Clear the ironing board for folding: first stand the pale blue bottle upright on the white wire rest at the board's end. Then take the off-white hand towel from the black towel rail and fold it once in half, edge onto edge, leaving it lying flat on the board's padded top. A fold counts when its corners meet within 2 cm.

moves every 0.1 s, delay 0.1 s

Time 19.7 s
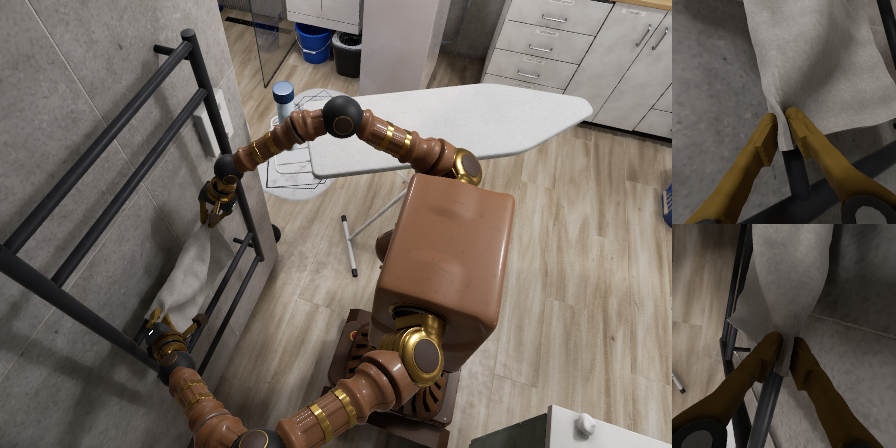C558 R409748402456589487413461529005e507669422 L390750336449550570555582482005e476687254

R517477498503501501500 L514475496497501491500
R524468498505502502500 L519464495496501486500
R529463497505502503500 L522457494495501483500
R533459498506502502500 L524452494495501481500
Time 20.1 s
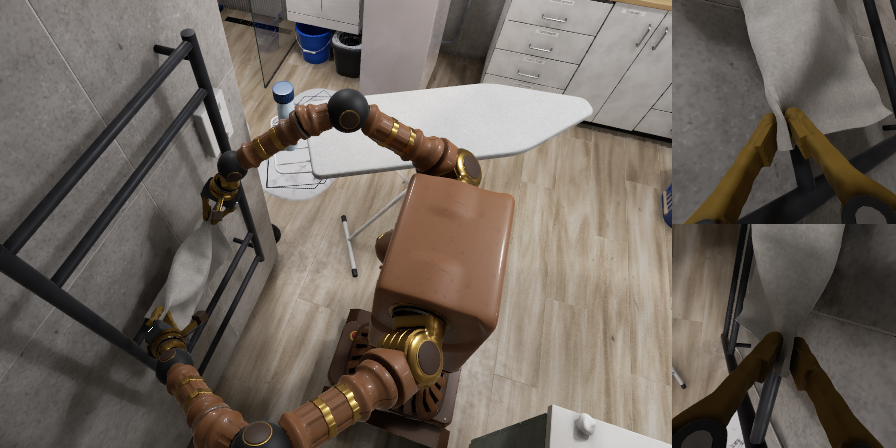C558 R413742402455589490413459529005e511662420 L394744336454555570561577480005e478676257

R535457500506502500500 L527450495495502480500
R539454504506503497500 L533448499496503479500e510461539
R544452507505503495500 L539446503498504478500e510468535
R548449510505503491500 L545446508500504478500e510475530
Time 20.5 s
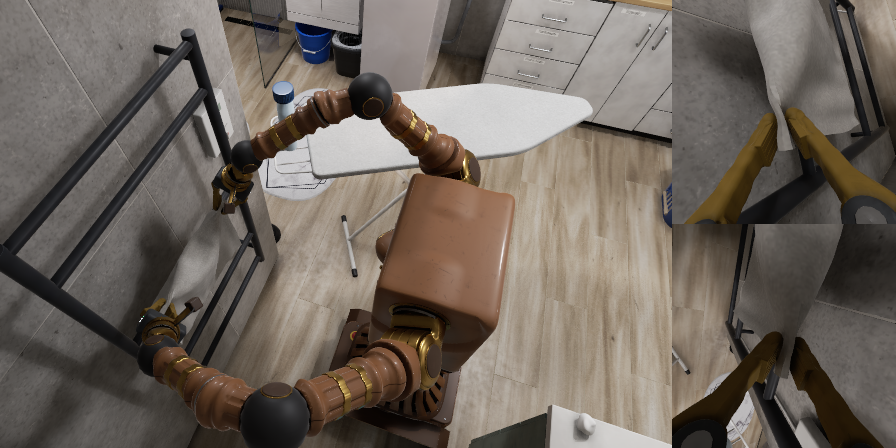C558 R424728402454589497415456528005e522648416 L402729335468566568576561476005e486657266

R550449513505503488500 L549446512502505478500e508480526
R549449515504503487500 L550448515503505478500
R548452515504503486500 L548450515503505479500
R542458513503503488500 L542457513503505482500
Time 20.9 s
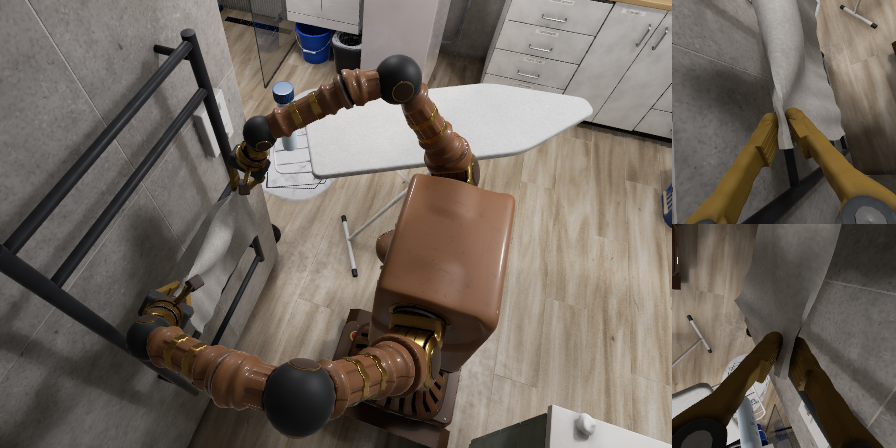C558 R437714405462592503412462529005e535639417 L415713337486570570586544473005e494647271

R534467510503502490500 L535466510503504486500
R522479506502501493500 L523478506502503491500
hold
R505496501
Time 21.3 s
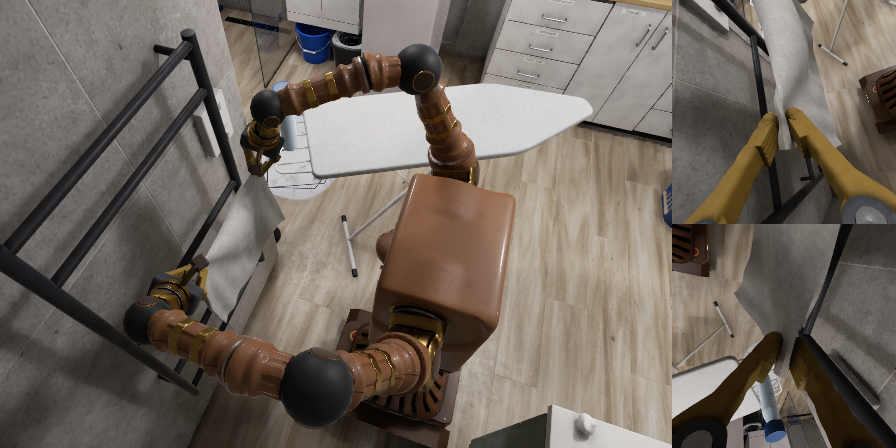C558 R450700410474596508409473530005e543635418 L428699342503569572592527470005e499643273

L503498500
hold
hold
hold
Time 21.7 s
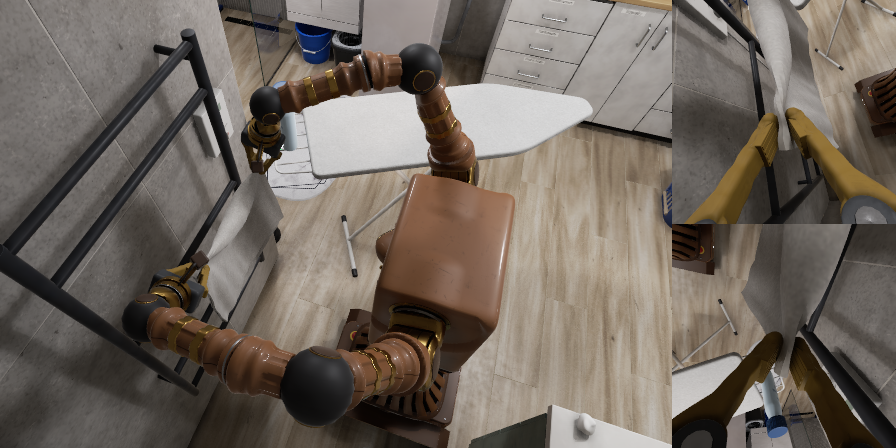C558 R451700410476597508408474530005e543635418 L429698342505569573592526469005e500643273

hold
L502500500
hold
hold
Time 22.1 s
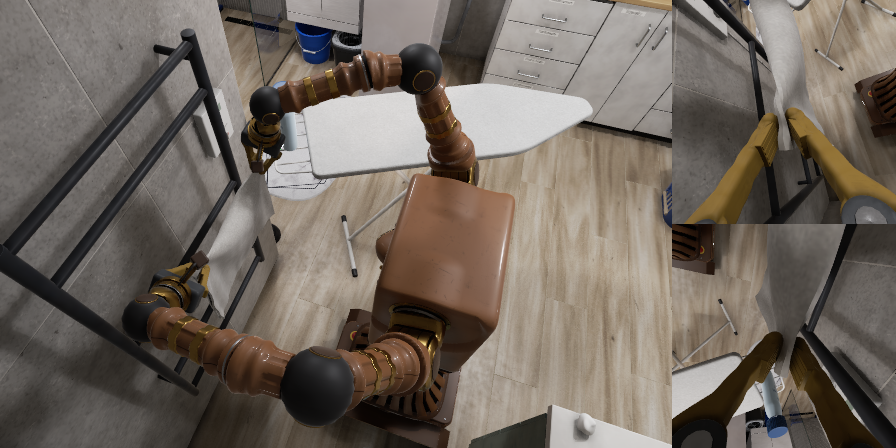C558 R451700410476597508408474530005e543635418 L429699343505569573592526469005e500643273

hold
hold
R503500499
R503505499e480516503 L502504499e481514511
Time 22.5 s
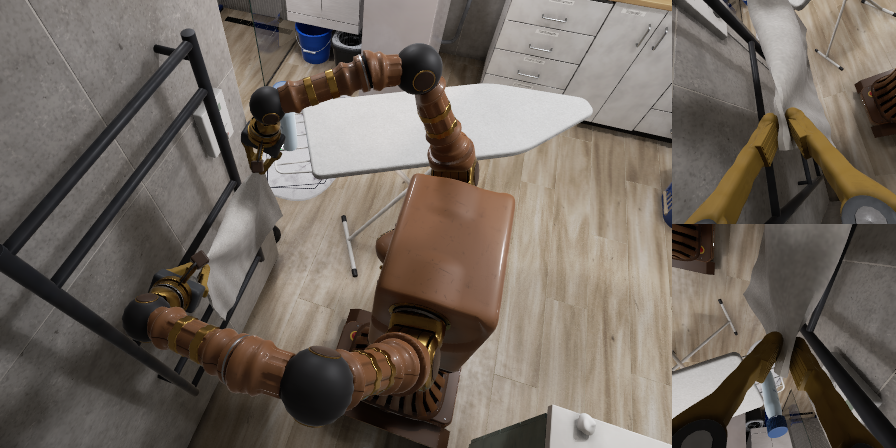C558 R451700410476597508408474530005e543635418 L429699343505569573592526469005e499643273

R503513499e480524503 L502513499e481522511
R502523500e480532503 L502523499e481530510
R502529500e479536503 L502529499e481534511
R502531500e479537503 L502530499e481535511
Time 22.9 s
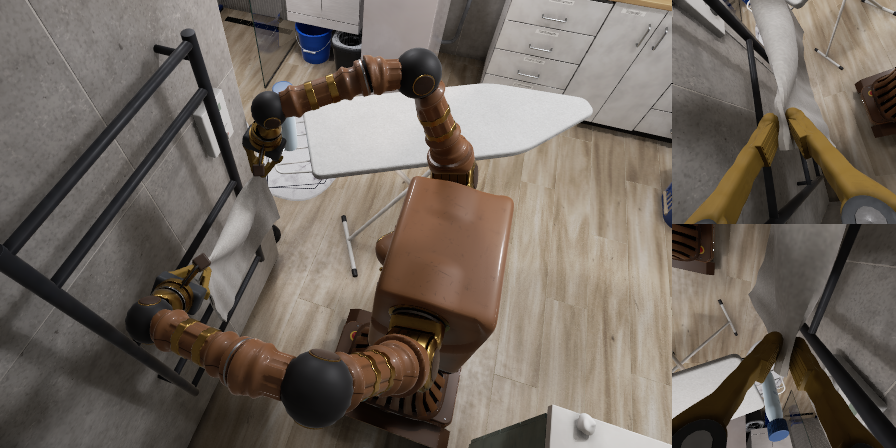C558 R451704410476597508408474530005e543638418 L429703343505569573592526469005e499646273

R502528499e480537504 L502528499e482535511
R502522499e481537504 L502522499e483533512
R502513499e481530503 L502513499e484527512
L502505499e484518512
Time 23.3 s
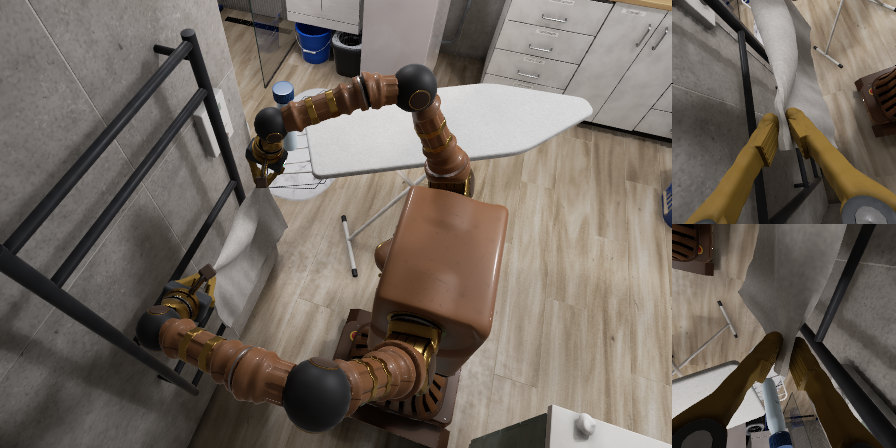C558 R451713410476597508408474530005e543647418 L429712343505569573592526469005e499656273

Le483511512
hold
R502500500
hold
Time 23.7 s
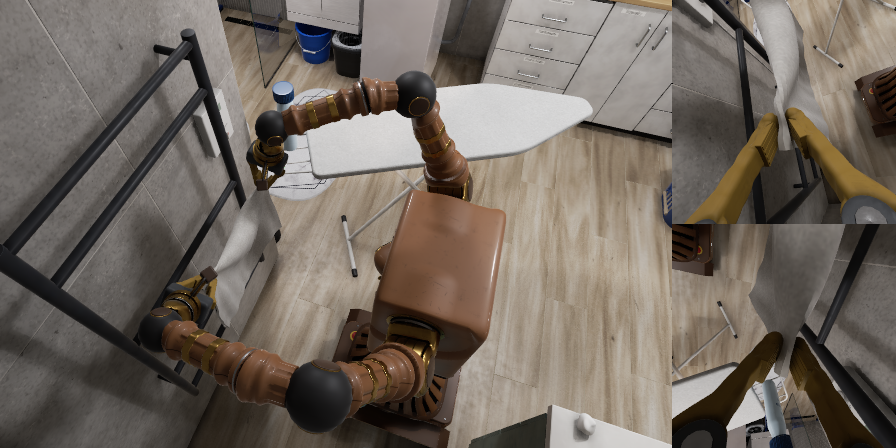C558 R451715410476597508408474530005e543650418 L429714343505569573592526469005e499658273

hold
hold
hold
hold
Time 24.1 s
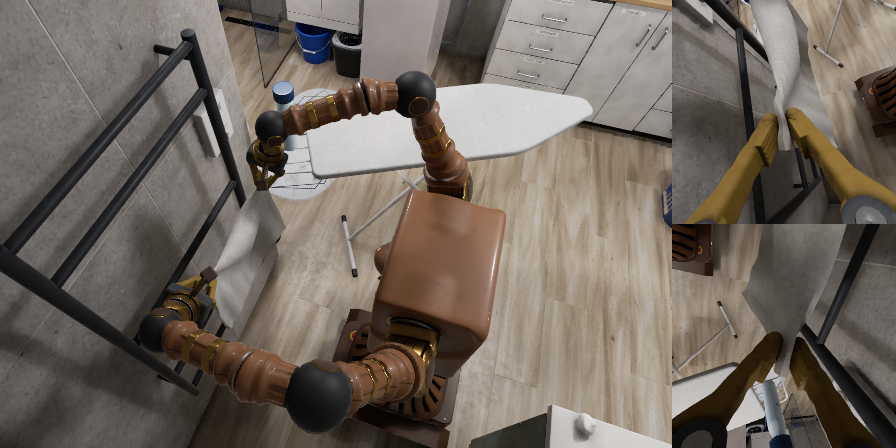C558 R451715410476597508408474530005e543650418 L429714343505569573592526469005e499658273

hold
hold
hold
hold
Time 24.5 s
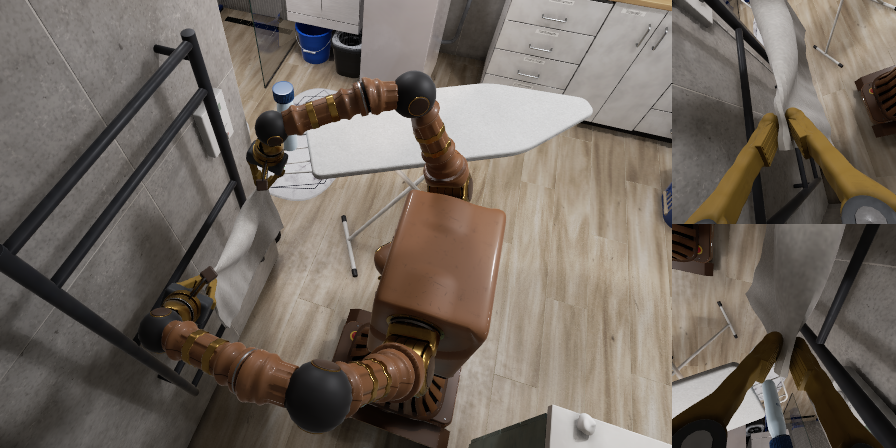C558 R451715410476597508408474530005e543650418 L429714343505569573592526469005e499658273

hold
hold
hold
hold
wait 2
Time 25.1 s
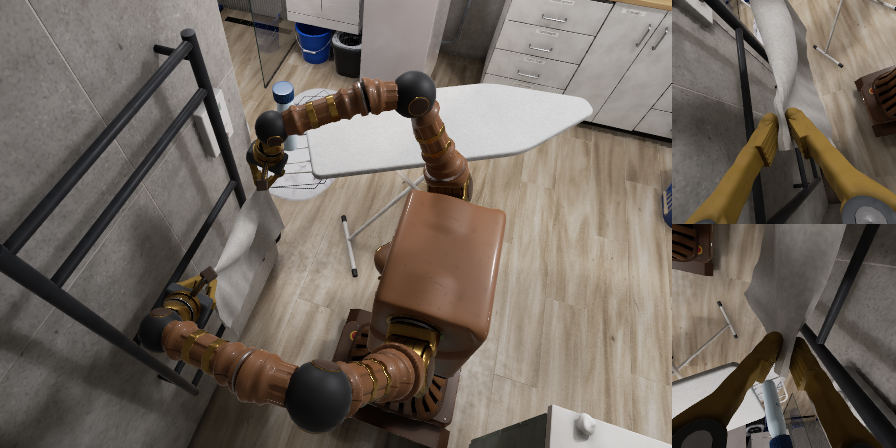C558 R451715410476597508408474530005e543650418 L429714343505569573592526469005e499658273

hold
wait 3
R508504511503501498500 L508504510502500498500
R515510523506502496500 L515509522504501496500
R523517538510503493500 L523516537507502494500
